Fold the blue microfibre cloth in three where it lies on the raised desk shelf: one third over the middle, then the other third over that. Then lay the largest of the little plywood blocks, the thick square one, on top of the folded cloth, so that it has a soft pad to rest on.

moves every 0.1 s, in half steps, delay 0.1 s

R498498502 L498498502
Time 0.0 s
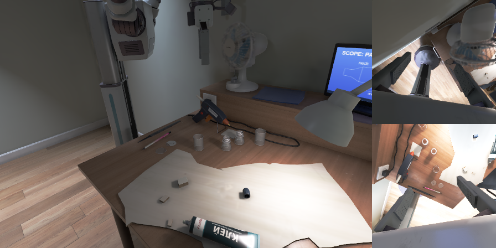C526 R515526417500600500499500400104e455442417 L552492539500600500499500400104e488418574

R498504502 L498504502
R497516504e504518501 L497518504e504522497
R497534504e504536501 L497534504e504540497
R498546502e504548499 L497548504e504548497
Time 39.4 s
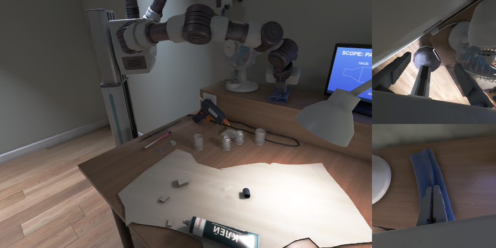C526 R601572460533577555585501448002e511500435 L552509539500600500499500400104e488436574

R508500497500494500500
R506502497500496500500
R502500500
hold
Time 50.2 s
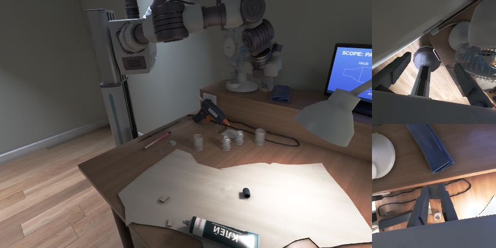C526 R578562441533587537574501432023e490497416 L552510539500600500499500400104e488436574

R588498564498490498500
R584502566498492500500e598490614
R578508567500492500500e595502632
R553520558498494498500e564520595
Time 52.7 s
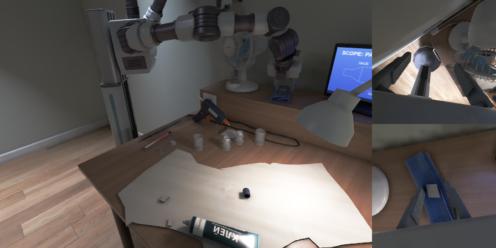C526 R603570461531587540579500439046e519499447 L552510539500600500499500400104e488436574

R478446471
R477448459
R479452449
R481456445
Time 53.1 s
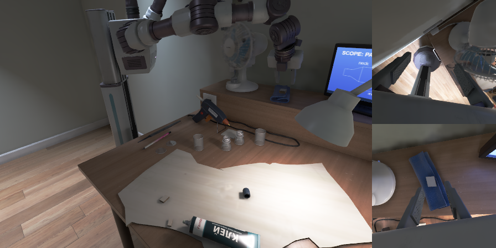C526 R600560454531587540579500439046e516493445 L552509539500600500499500400104e488436574

R483458449
R483466459
R486474472
R490486487
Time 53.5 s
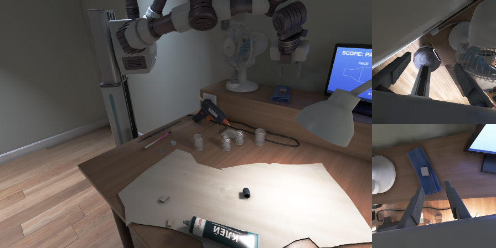C526 R597551443531587540579500439046e516489446 L552510539500600500499500400104e488436574

hold
R496500503
hold
hold
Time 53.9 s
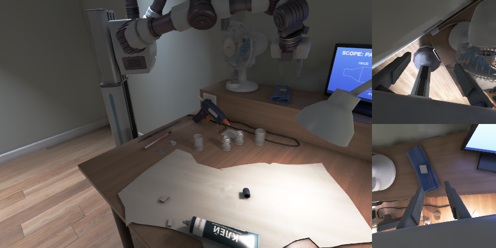C526 R596549441531587540579500439046e516488446 L552510539500600500499500400104e488436574

hold
hold
hold
hold
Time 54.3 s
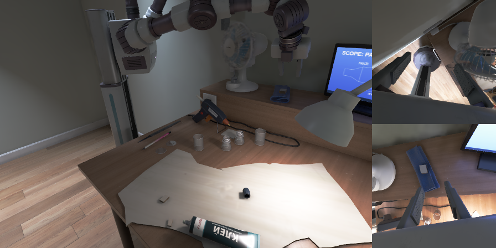C526 R596550441531587540579500439046e516489446 L552510539500600500499500400104e488436574

hold
hold
hold
hold
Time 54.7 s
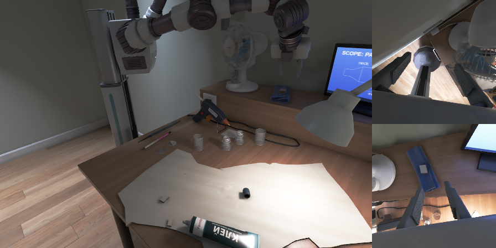C526 R596550441531587540579500439046e516489446 L552510539500600500499500400104e488436574

done
